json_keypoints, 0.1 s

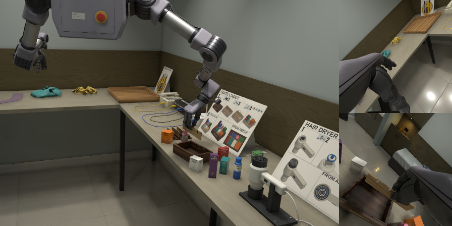R 122 -468 149, 0 7 -100, -52 85 6, 0, tips 15 42 124, 21 55 125, 5 55 125, -12 43 56, -28 40 51. L 593 425 327, 0 0 -100, -100 0 0, 96, tips 15 12 123, 26 -105 124, 5 -106 125, -16 -106 122, -40 -102 103. Base. Camera -1449 -273 668, 96 -5 -28, -4 -100 5
{"right": {"points": [122.4, -475.9, 269.0, 127.6, -476.4, 148.7, 117.2, -459.3, 149.8], "thumb": [15.0, 42.2, 124.1], "index": [21.1, 55.0, 125.1], "middle": [5.0, 54.6, 124.8], "ring": [-11.8, 42.7, 55.8], "little": [-27.7, 40.0, 50.8]}, "left": {"points": [592.5, 424.8, 446.8, 534.5, 424.8, 326.8, 650.5, 424.8, 326.8], "thumb": [15.0, 12.0, 123.1], "index": [25.9, -105.4, 124.4], "middle": [5.0, -106.2, 125.3], "ring": [-16.1, -106.3, 121.7], "little": [-39.7, -102.0, 103.2]}, "base": [0.0, 0.0, 0.000]}

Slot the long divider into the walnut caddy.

{"right": {"points": [108.0, -476.6, 268.6, 113.8, -476.4, 148.3, 102.8, -459.2, 149.5], "thumb": [21.4, 75.3, 106.0], "index": [19.1, 36.1, 116.1], "middle": [5.0, 38.0, 115.2], "ring": [-11.6, 42.7, 55.7], "little": [-27.4, 39.7, 51.0]}, "left": {"points": [592.6, 424.8, 446.5, 534.6, 424.8, 326.5, 650.6, 424.9, 326.5]}, "base": [-0.1, 0.0, 0.000]}
